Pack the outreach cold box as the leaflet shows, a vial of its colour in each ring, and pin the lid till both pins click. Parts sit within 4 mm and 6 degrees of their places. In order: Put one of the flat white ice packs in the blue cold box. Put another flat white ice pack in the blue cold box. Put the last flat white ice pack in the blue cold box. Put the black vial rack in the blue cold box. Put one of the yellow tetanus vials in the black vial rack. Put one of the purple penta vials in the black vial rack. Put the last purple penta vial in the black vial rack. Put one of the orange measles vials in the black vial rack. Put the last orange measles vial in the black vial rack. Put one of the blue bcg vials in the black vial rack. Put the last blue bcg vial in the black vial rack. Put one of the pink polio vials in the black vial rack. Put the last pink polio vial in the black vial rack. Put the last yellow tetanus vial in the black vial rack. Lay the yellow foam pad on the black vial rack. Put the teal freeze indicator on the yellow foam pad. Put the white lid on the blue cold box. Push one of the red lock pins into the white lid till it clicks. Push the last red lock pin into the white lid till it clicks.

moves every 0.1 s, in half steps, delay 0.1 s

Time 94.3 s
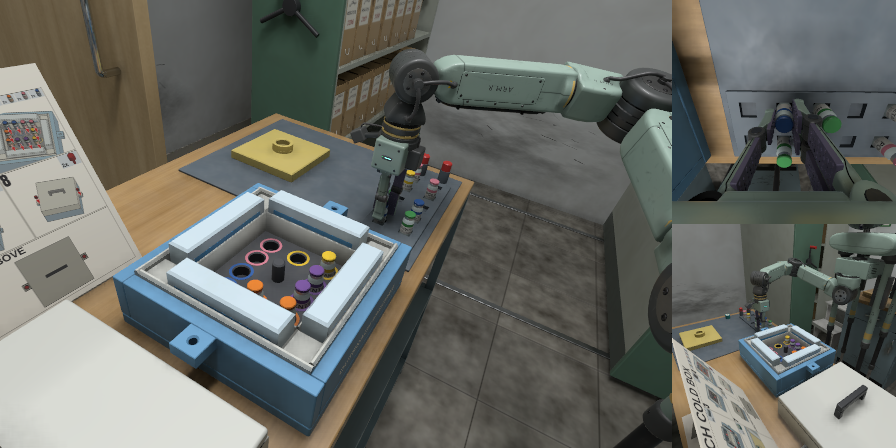C536 R538604412501600500547500588020e627541406

R497454497
R481426480500506500500
R462408461500516500500
R443408441500532500500e439468494
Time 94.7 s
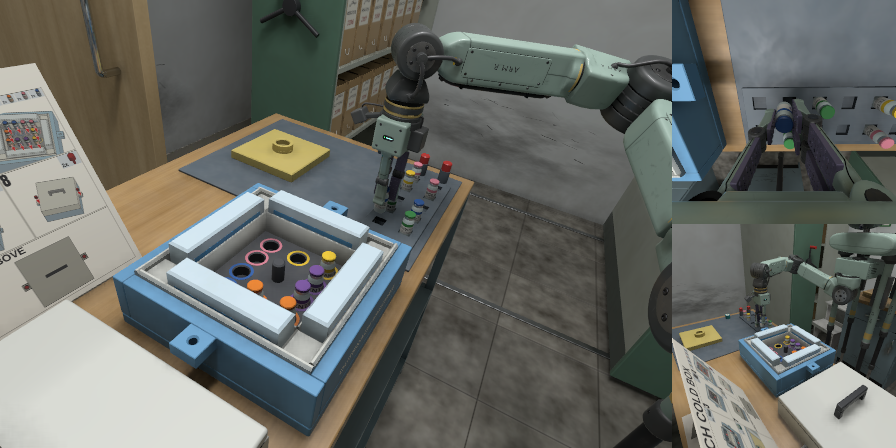C536 R535592409500600500550500587020e626536405

R430422426500548500500e425474494
R426444421500558500500e417474489
R423458418500566500500e414482488
R425472423500568500500e413498490
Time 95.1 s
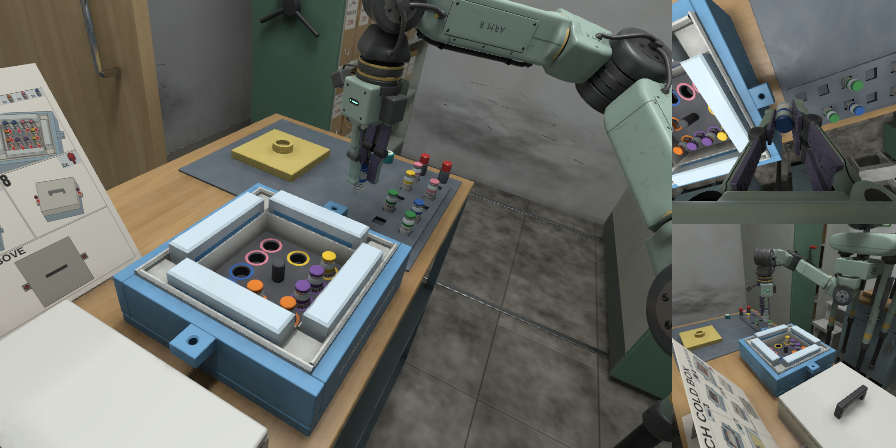C536 R520576393500600500578499563020e611529403

R428480428499568502500e416500487
R427488425499570502500e419492479
R427496425500570500500e415498476
R427504423500568500500e416502472
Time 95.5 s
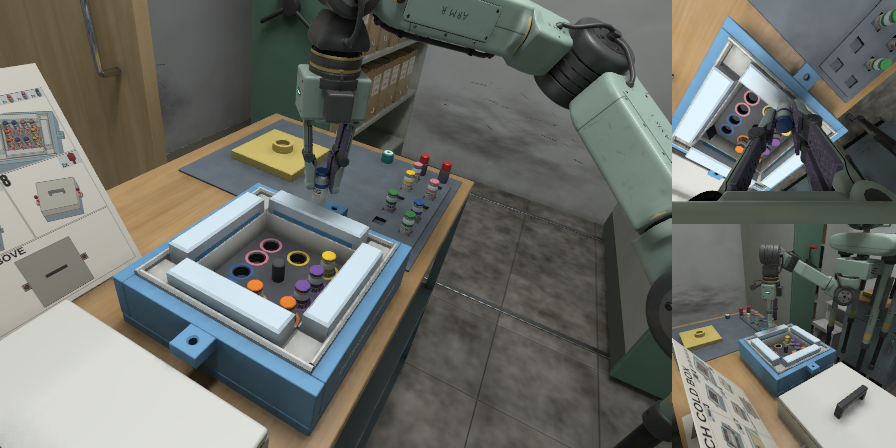C536 R504572378501600500599499516020e592528399

R426514421499568502500e418502467
R420526419501566502500e411516464
R420538421501560502500e409526462
R429554430499542502500
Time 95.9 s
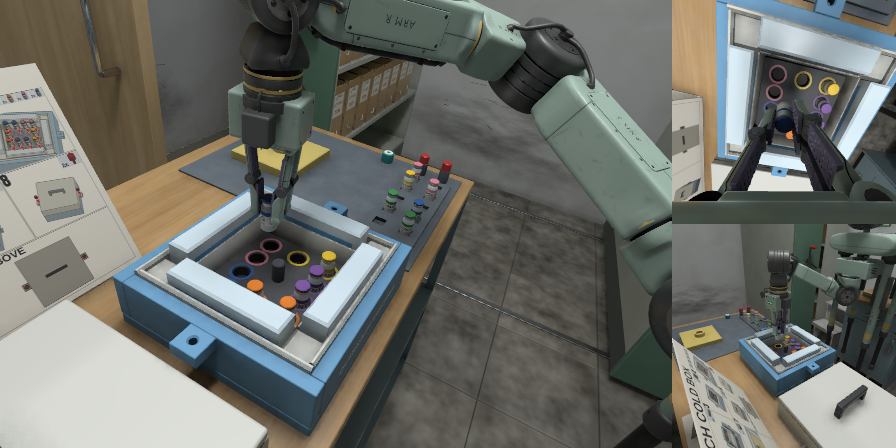C536 R487576361501600500595499468020e573529393

R446560446499524502500
R466552467
R484540485499504502500
R495526496
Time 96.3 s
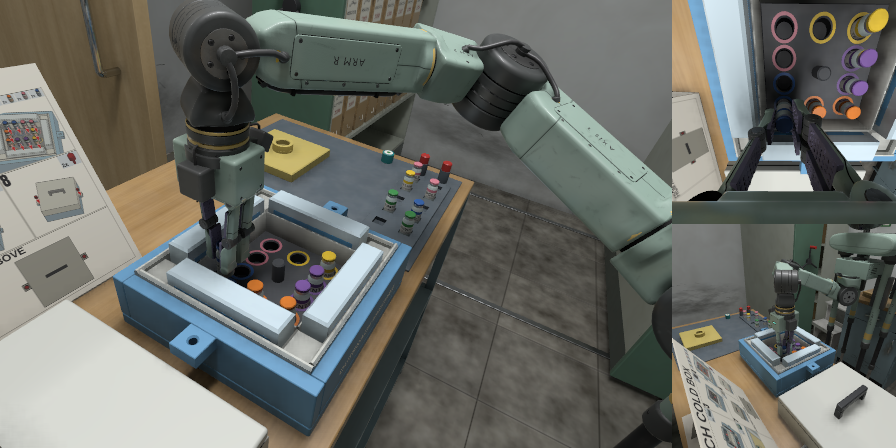C536 R477588350501600500588500453020e559534386

R500514500
hold
R500502500
hold
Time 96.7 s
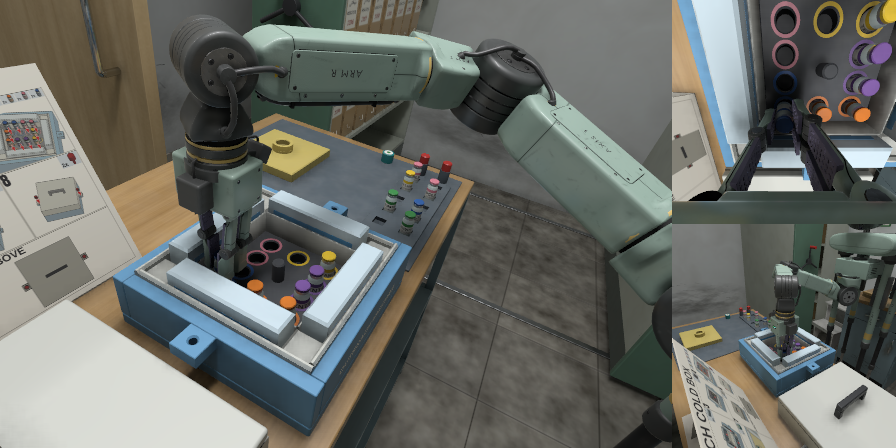C536 R477590350500600500588500452020e559536387

hold
R501502498
R501504498
R502514499
R502522501
R500524500
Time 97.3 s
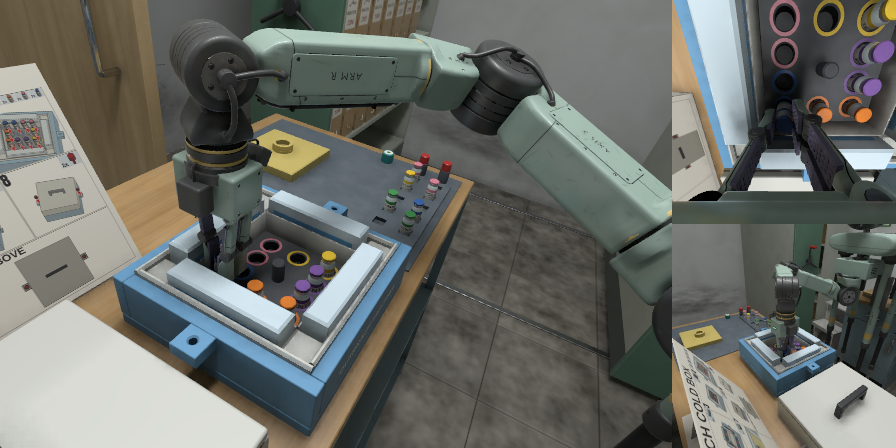C536 R477592350500600500588500452020e559536387

R500522500
R500516500
R500510500500500500515
R500504500500500500508
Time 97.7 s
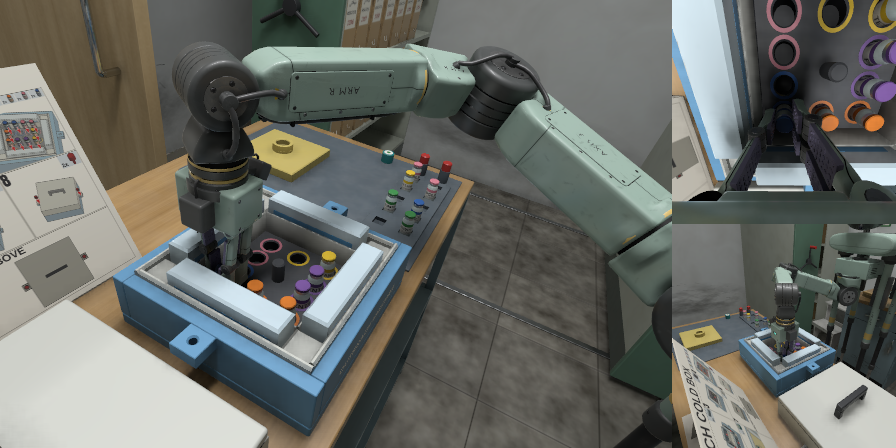C536 R477596350500600500588500453020e559538388

hold
hold
hold
hold
R500474500
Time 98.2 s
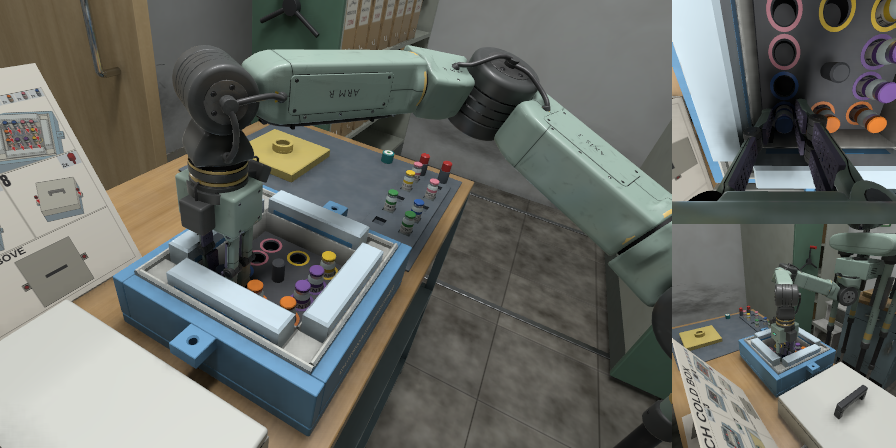C536 R477597350500600500588500453028e559539388

R501446502
R513414512
R530400526500500500510
R557420553
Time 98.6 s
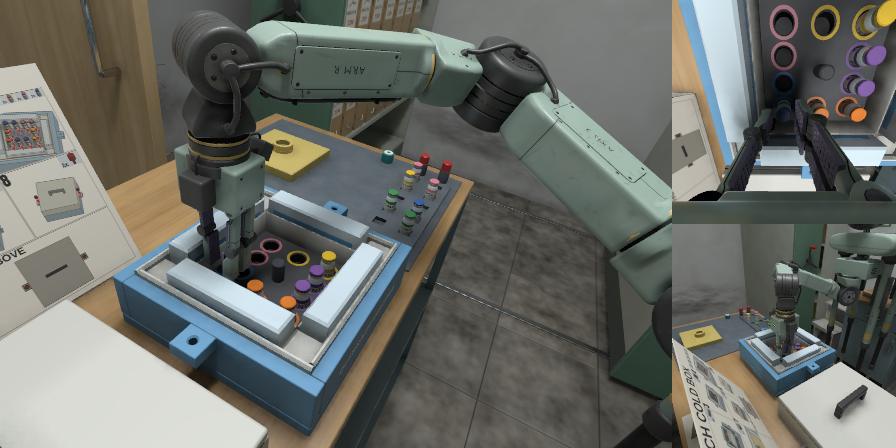C536 R478586351500600500588500453028e561534387

R582454575
R595484586e602498556
R602500590
R604512590
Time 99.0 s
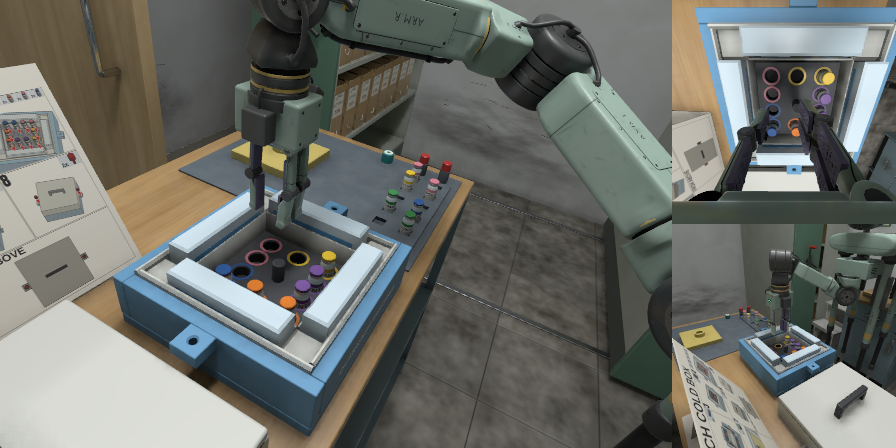C536 R493574365499600500588501452038e578528395

R603516588
R605518589
R603520588e609528525
R603524588
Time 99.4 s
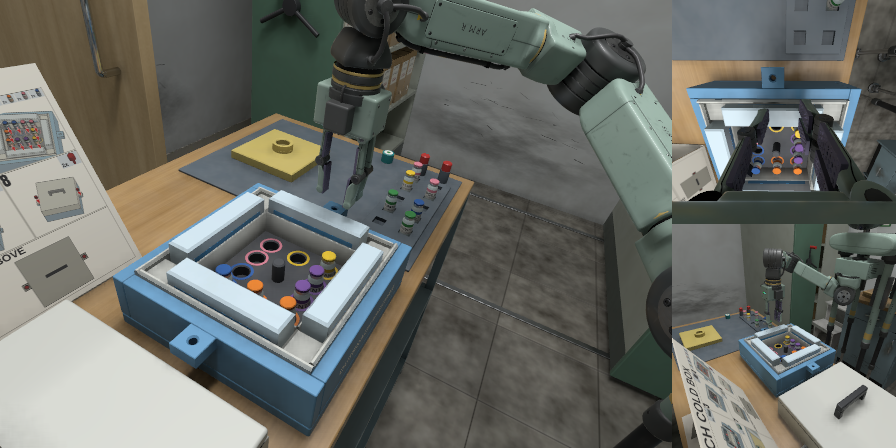C536 R515577383499600500588501452038e603531403

R601526587
R597528586
R599534587
R589540578
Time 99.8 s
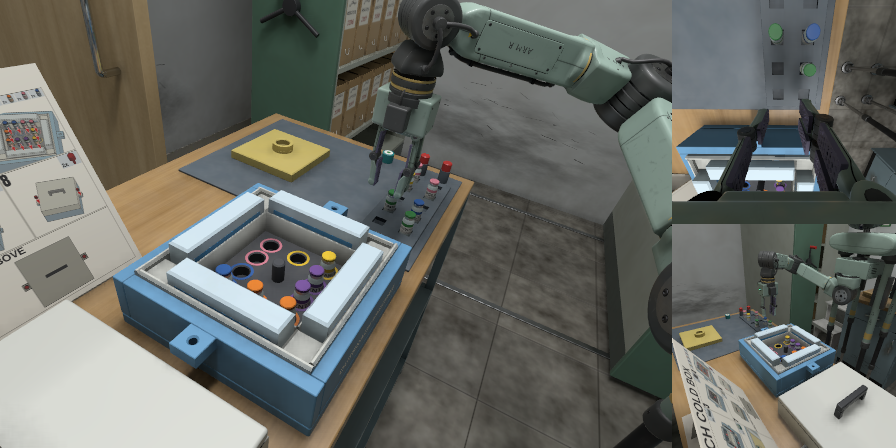C536 R537582402499600500588501452038e627537405

R574542566
R551538545e544532494
R534536527
R514526510
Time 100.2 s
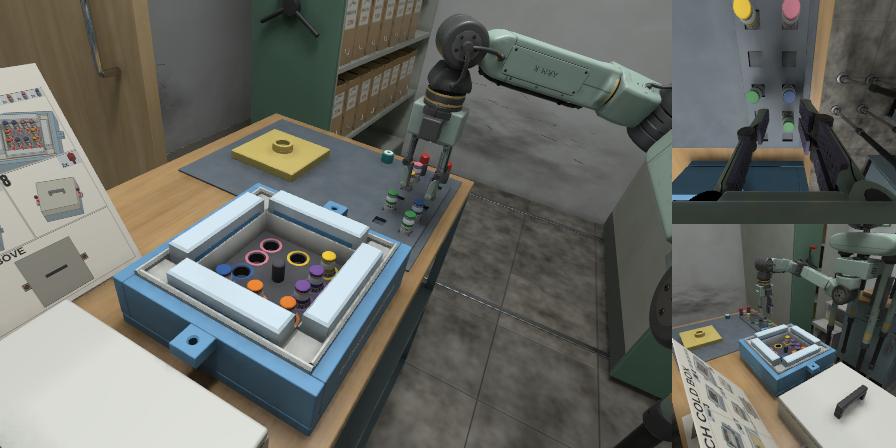C536 R554590415499600499588500452038e642545403

R505516504
hold
hold
hold
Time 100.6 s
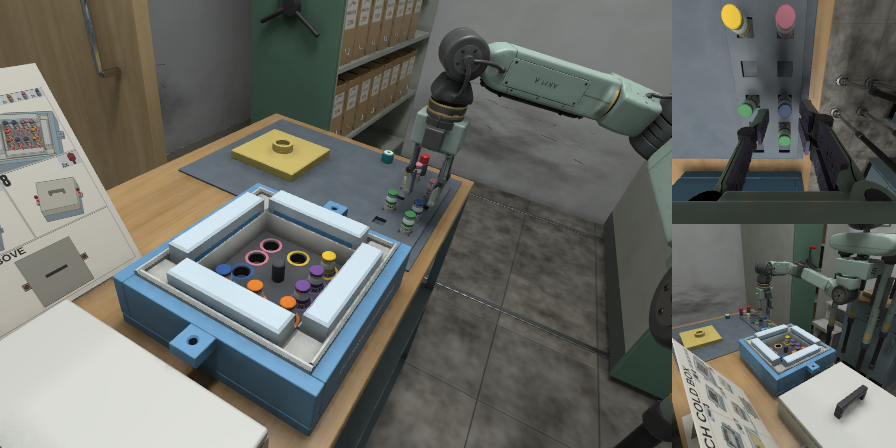C536 R556594417500600500588500453038e644547403

R500508500
R501518502
R501524502
R502528501500498500500
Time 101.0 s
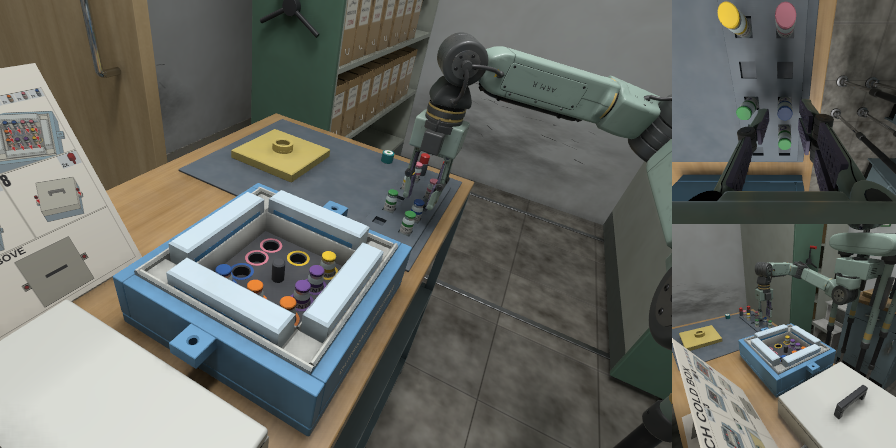C536 R556597417500600500588500452038e644548403

R500532500
R500530500500500500476
R500520500
hold
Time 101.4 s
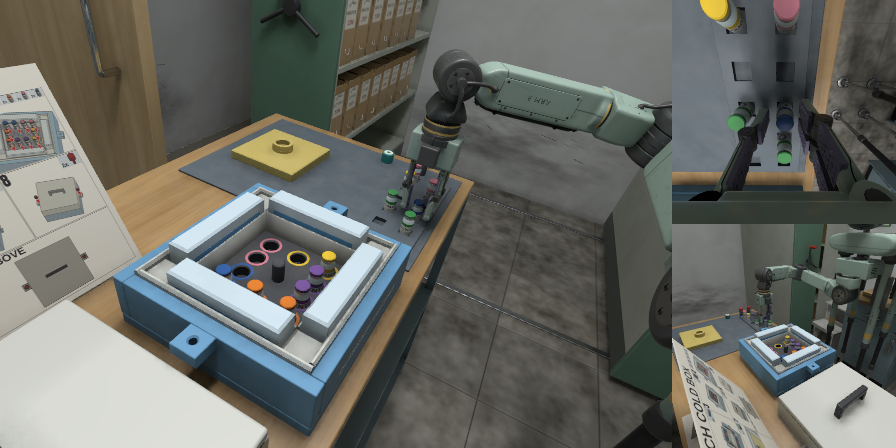C536 R556603417500600500588500453035e645551403

R500502500
hold
hold
R501480498
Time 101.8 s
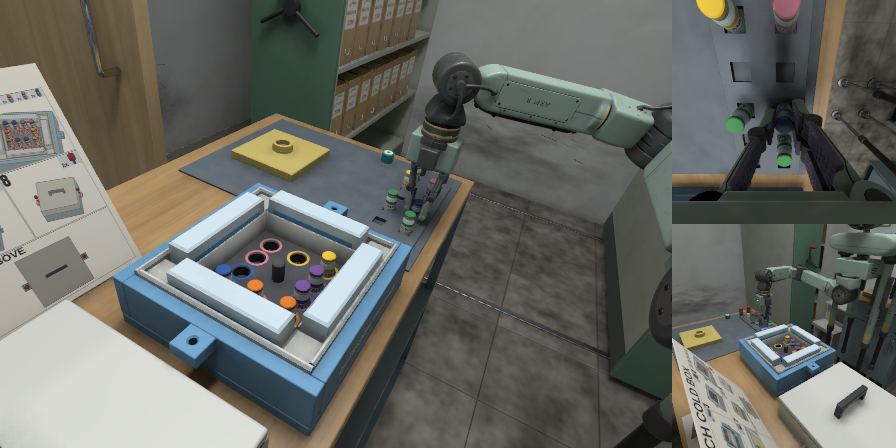C536 R556604417500600500588500453020e645551403

R497456497500500500493
R483426486500500500504
R465408472
R444408456
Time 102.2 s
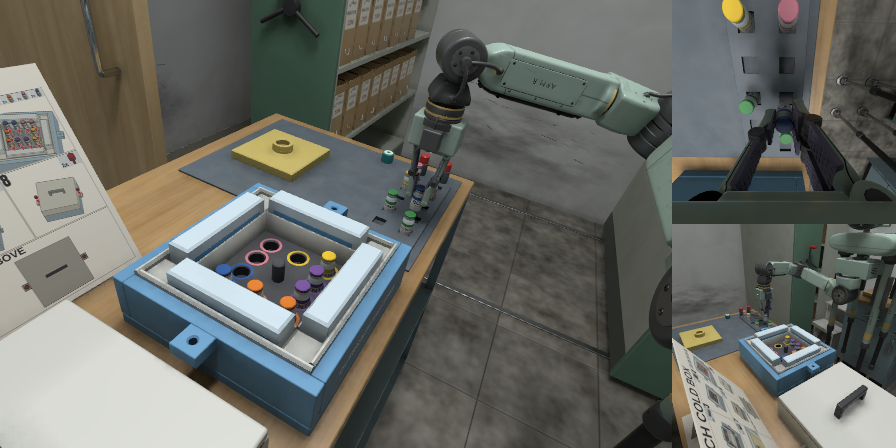C536 R552589414500600500588500453020e641543403

R426418442
R411436429e408458505
R406454425e401466503
R403466422e398470498
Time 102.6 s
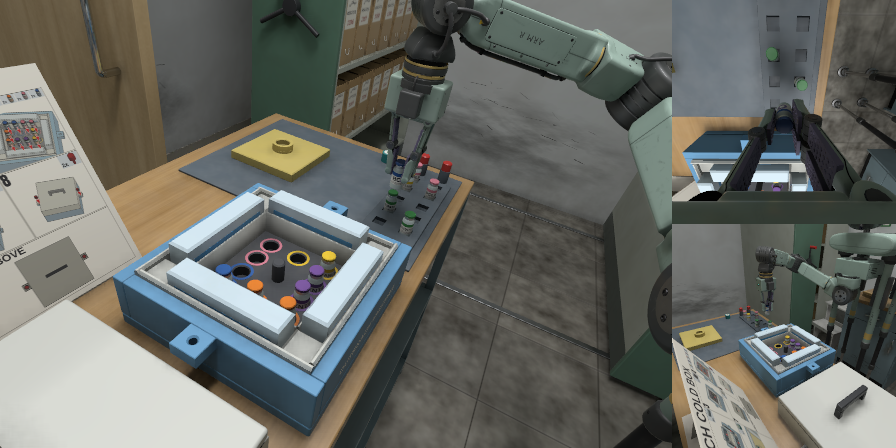C536 R537576402500600500588500453020e627535404

R399474419
R401486420
R401496420
R399506419
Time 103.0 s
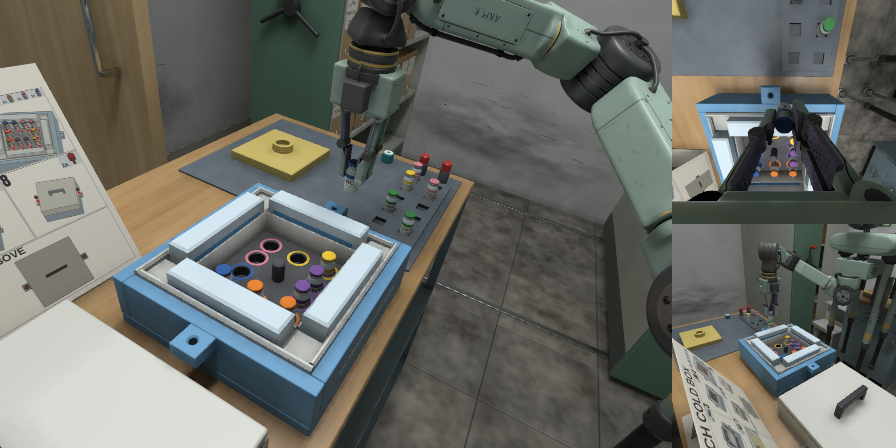C536 R515571385501600500588499453020e605529402

R399516419
R403530422e395510468
R407540428e401520468
R417552435e415526470
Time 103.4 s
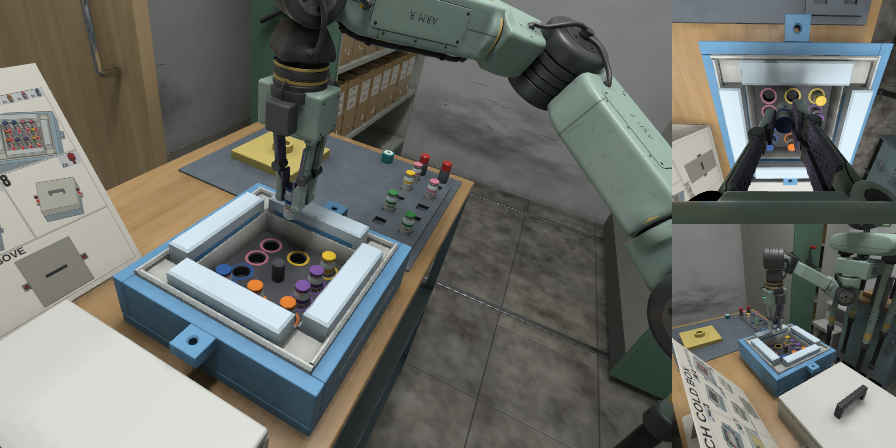C536 R494576368501600500588499453020e581528396

R434560448
R458558466
R477546485
R493532496
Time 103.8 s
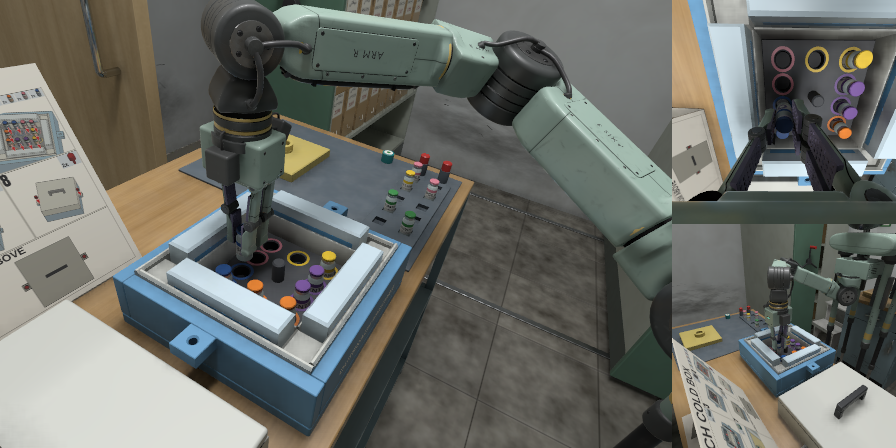C536 R482587358501600500588499453020e566533390

R498518499
hold
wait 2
R502502501
R502506501
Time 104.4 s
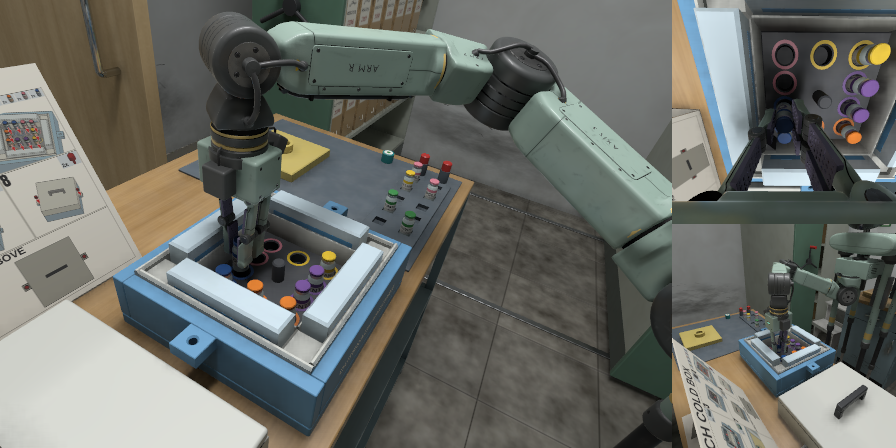C536 R481590358500600500588500453020e565535391

R500514500
R500522500
R500526500
R500524500
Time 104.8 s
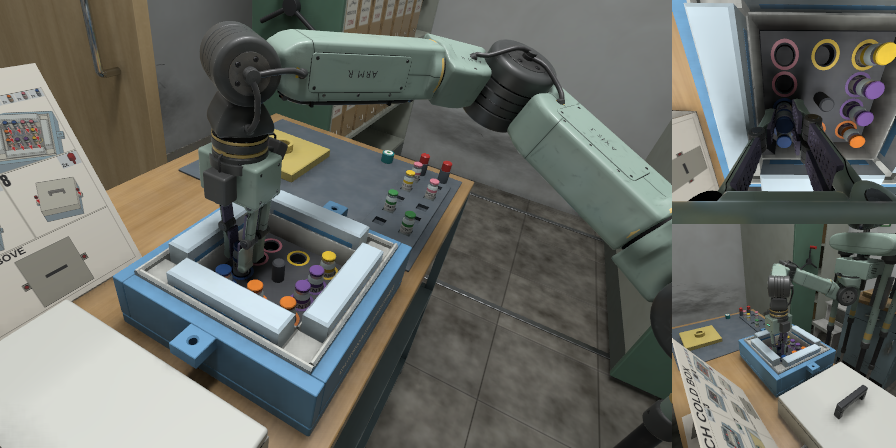C536 R481593358500600500588500453020e565537391

R500516500
R500508500500500500514
R500504500500500500508
hold
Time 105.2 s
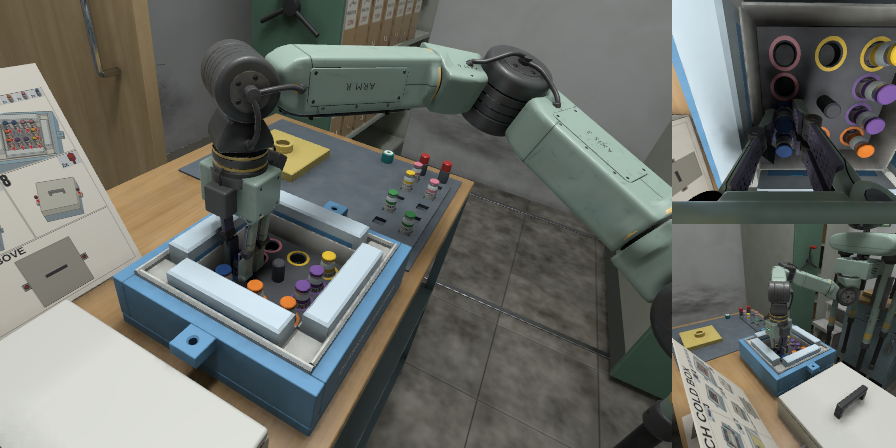C536 R481597358500600500588500453021e565538392

hold
hold
hold
R500478500
R502454501
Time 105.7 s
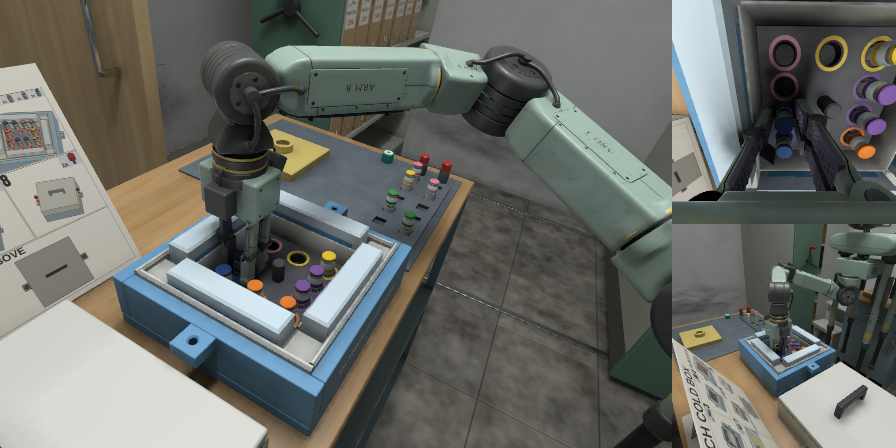C536 R481597358500600500588500453028e565538392

R508420507
R521404519
R545416543
R569446567501500498510e574480531
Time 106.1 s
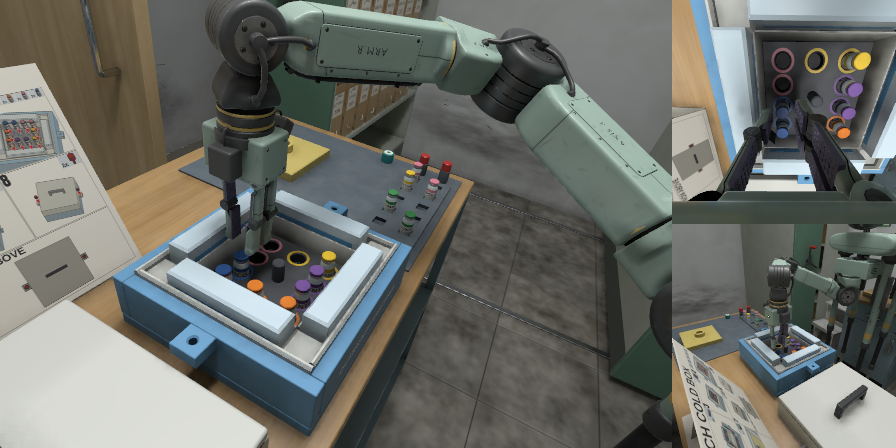C536 R483582360500600500588500453028e568531391

R586476583e592496543
R592494589e602504544
R592506589e603510540
R592510589e603514534
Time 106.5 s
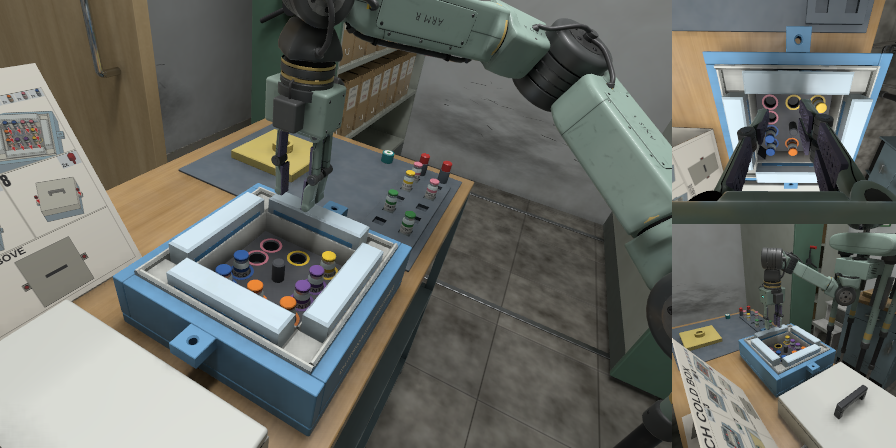C536 R500575376500600500588500453038e587529398

R590514588e599518526
R588516588
R588518588
R588518588
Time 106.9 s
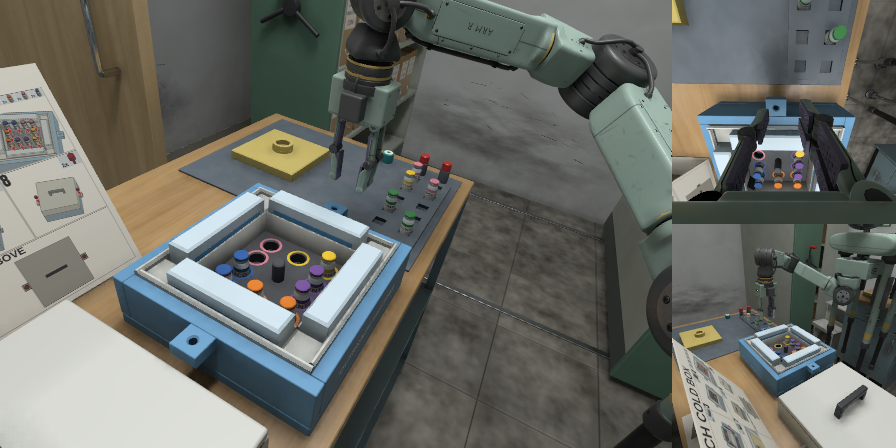C536 R520577395500600500588500453038e608532404

R590520588
R589522586
R589522586
R589524586e573530493
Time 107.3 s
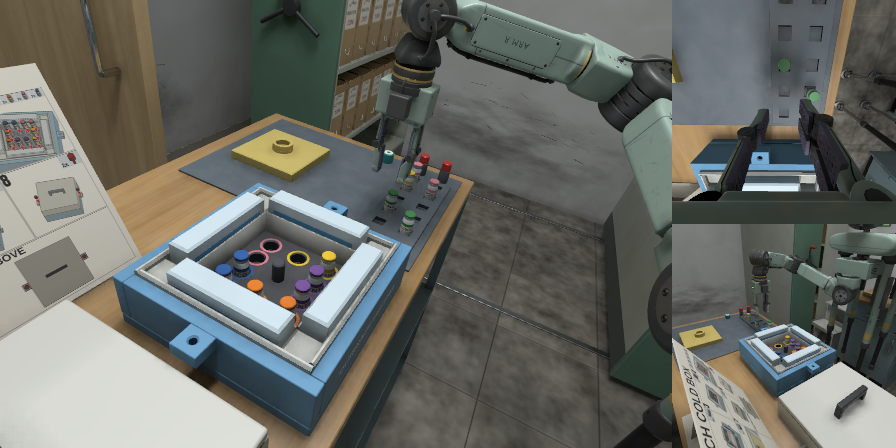C536 R539581413500600500588500453038e628537405

R589526586e567532491
R582530580
R573532568
R558532555
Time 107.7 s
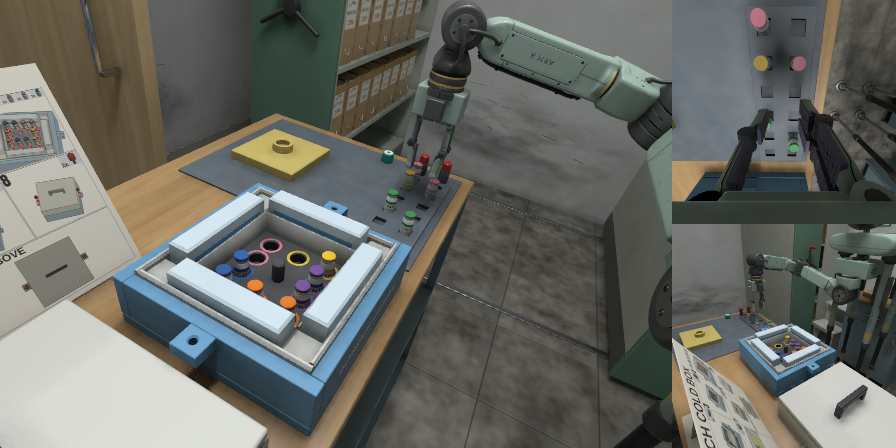C536 R558587431500600500588500453038e642543403

R539530537
R523526522
R508518509
R503512503
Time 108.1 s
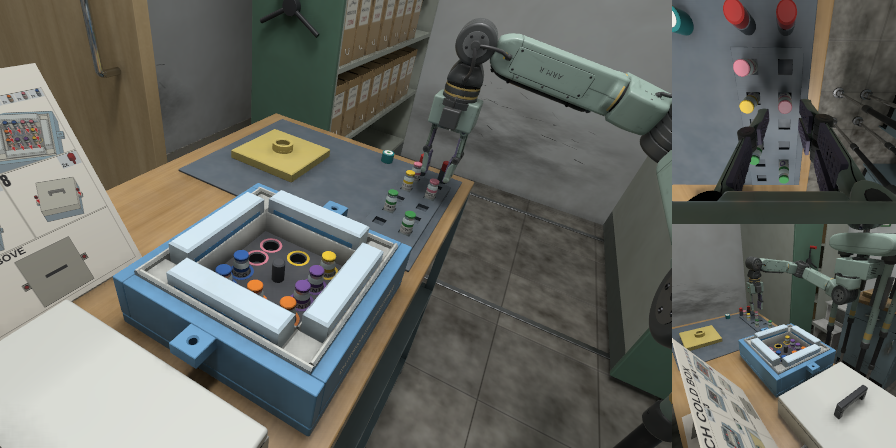C536 R568593440500600500588500453038e648547401

hold
hold
hold
R500508500500502500500
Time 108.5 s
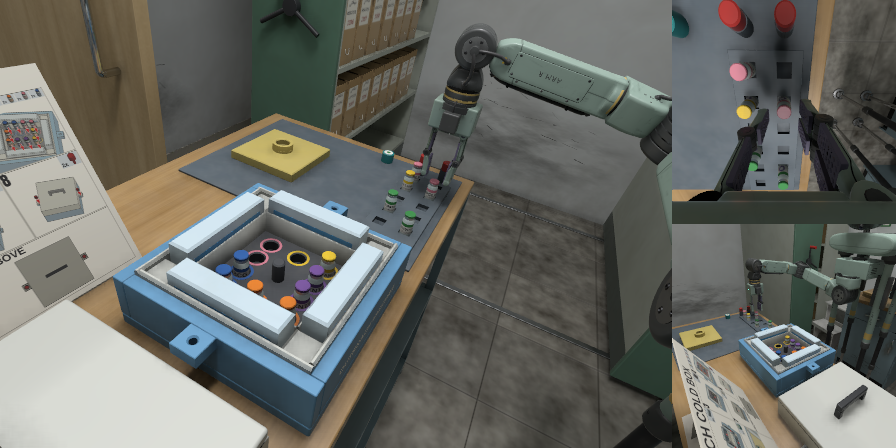C536 R568595440501600500588499453038e648548401

R500516500
R500524500
R500528500
R500530500
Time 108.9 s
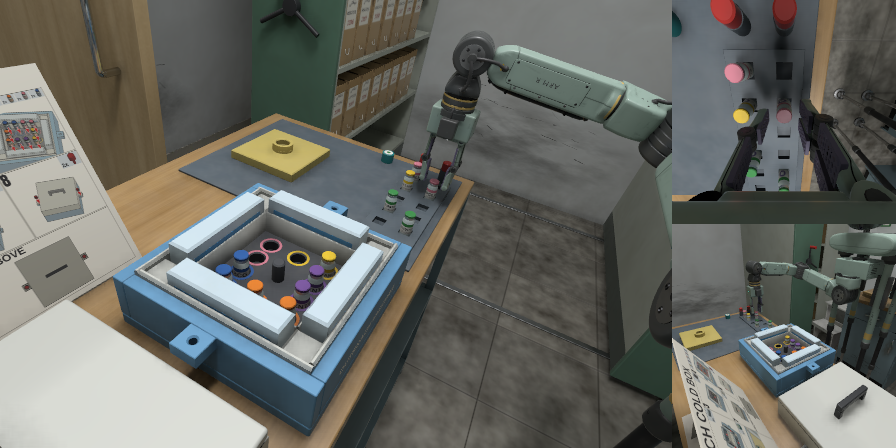C536 R568599440501600500588499452038e649549401

R500528500500500500476
R500518500
R500508500
hold
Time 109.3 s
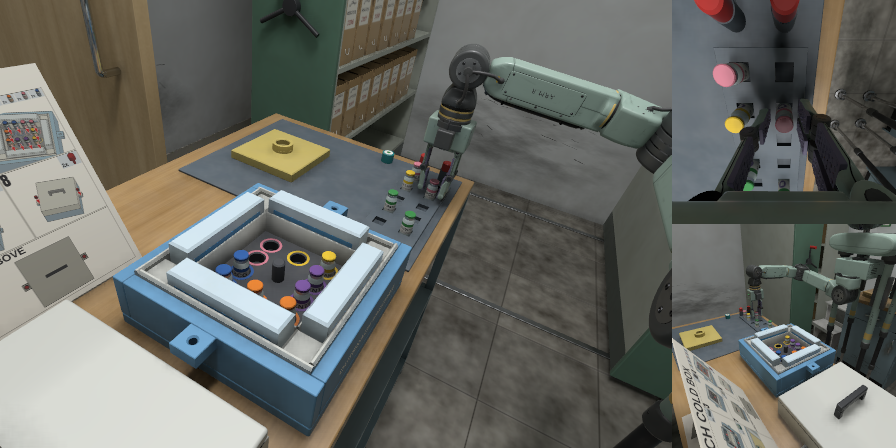C536 R568604440501600500588499452031e649552402

hold
hold
hold
R500500500500500500493
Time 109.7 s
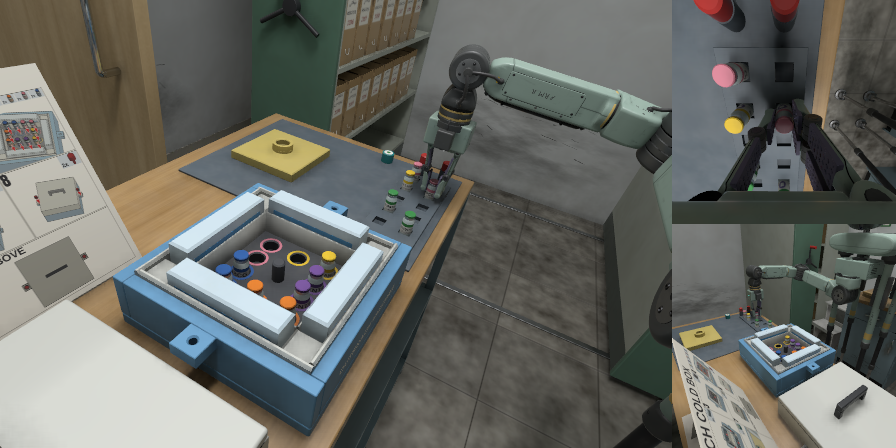C536 R568604440501600500588499452020e649552402

hold
R500500500500500500504
hold
R500498500
R499480498
R494460494
R471440472
R446430450
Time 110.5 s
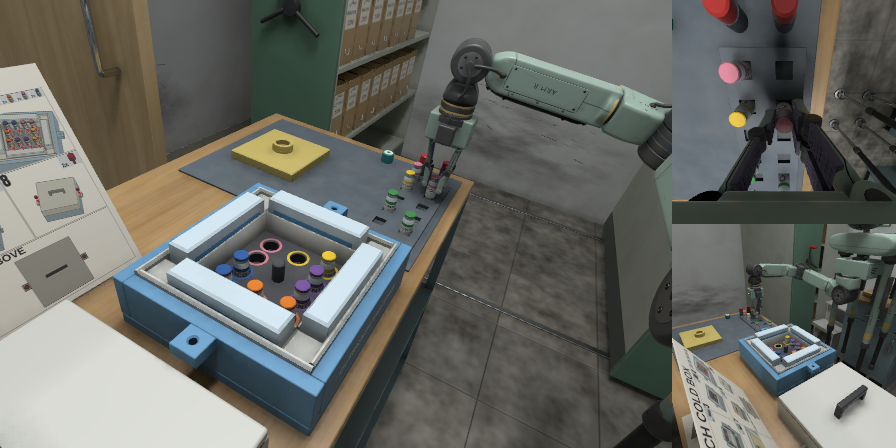C536 R568599439501600500588500452020e649550401

R426434434500500500500
R415444424e438468512
R410454418e429470512
R408460418e426470509
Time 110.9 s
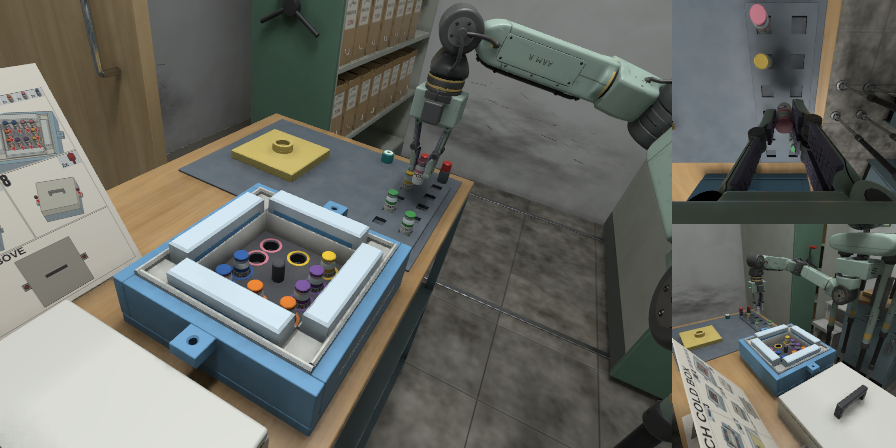C536 R553586426500600500588500452020e638542403

R405462414e419470506
R407466415e413474503
R405472414
R405476414
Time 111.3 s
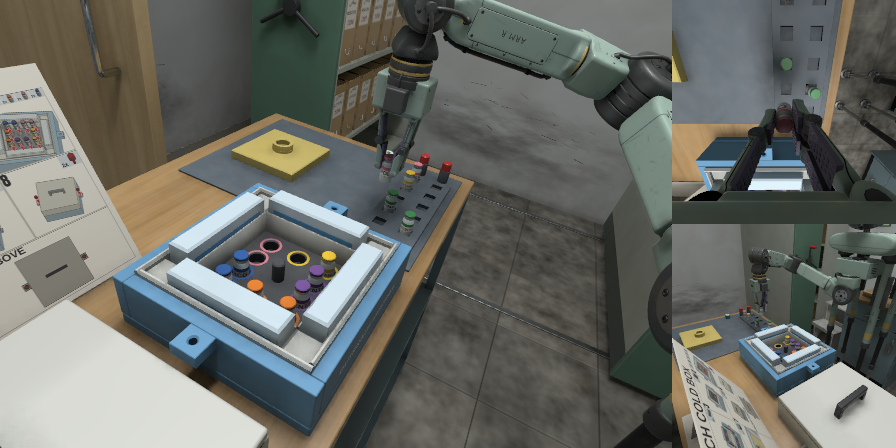C536 R533578408501600500588499452020e621535405

R405482413
R404484410
R405490413
R407496415
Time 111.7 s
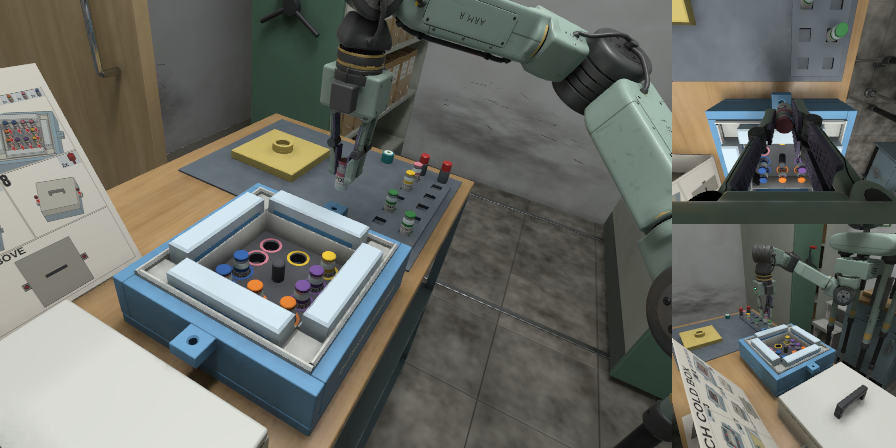C536 R512573390501600500588499452020e599530402

R407510415
R410528418e403514468
R429552437
R454568459
